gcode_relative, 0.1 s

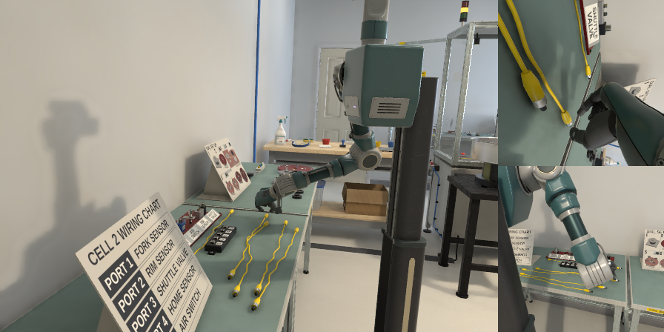R 299 -457 34, -23 -67 -70, 95 -31 -1, 12, tips 15 27 125, 15 66 125, 6 43 74, -10 40 66, -21 39 60. Base. Camera 459 1193 535, -5 -98 -18, -100 4 3

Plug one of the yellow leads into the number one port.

G91 G1 X-0.1 Y-0.1 Z-2.0 A0.0 B0.0 C0.0 S12.0
